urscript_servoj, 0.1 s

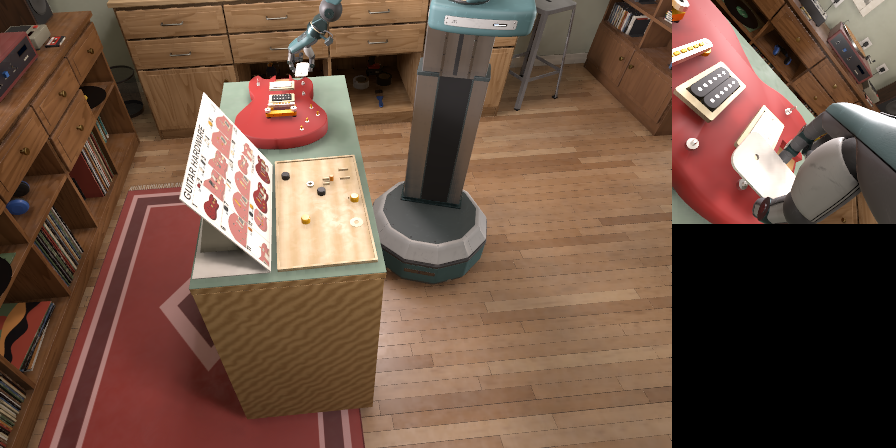R joints 84 53 111 -21 -12, 122 -538 963, -12 -3 -99, 26 -97 0, 27, tips 15 16 124, 15 73 125, 7 44 67. Torso joints 844. Base. Camera 1562 -25 1728, -67 -19 -72, -25 97 -2
servoj([1.4719, 0.9247, 1.9365, -0.3748, -0.2015])
rq_move(182)
set_thumb([0.015, 0.016, 0.124])
set_index([0.015, 0.073, 0.125])
set_middle([0.007, 0.044, 0.067])
set_torso([0.844])
set_base([0.000, 0.000, 0.0000])

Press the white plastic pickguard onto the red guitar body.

servoj([1.4569, 0.9376, 1.9339, -0.3848, -0.2038])
rq_move(221)
set_thumb([0.016, 0.022, 0.124])
set_index([0.016, 0.067, 0.125])
